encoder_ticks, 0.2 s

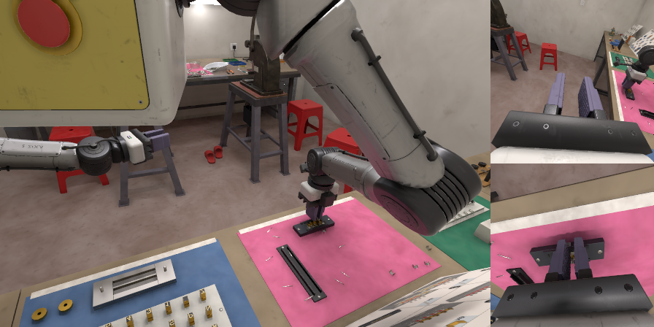R joints -25 41 0 98 39 -72 -13, 252 -470 33, 0 0 -100, 32 -95 0, 10. L joints 28 32 -85 107 -83 -25 116, 371 -43 221, 56 -83 0, -83 -56 0, 24. Torso joints 546. Base. Camera -339 -189 554, 86 -11 -51, -10 -99 3
1768,2517,2045,3163,2495,1234,1901,10,2364,2412,1081,3267,1099,1766,3372,24,546,0,0,2048

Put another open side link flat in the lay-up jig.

1768,2517,2045,3162,2495,1234,1901,18,2364,2412,1081,3267,1099,1766,3372,24,546,0,0,2048
